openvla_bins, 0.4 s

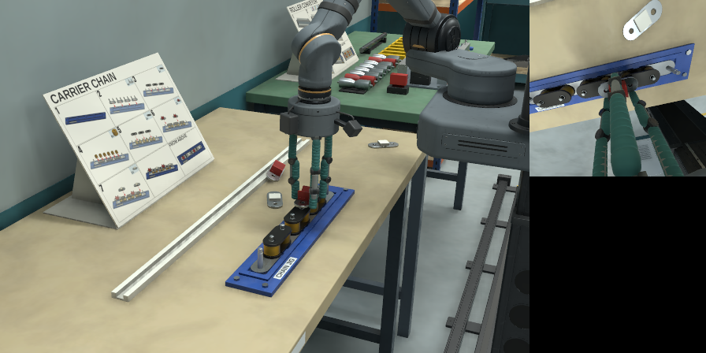R 92 37 1350, -1 93 38, -10 -38 92, 48. Base. Camera 1471, 0 -92 -39

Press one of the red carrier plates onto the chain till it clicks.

128 135 131 128 128 128 79 128 128 128
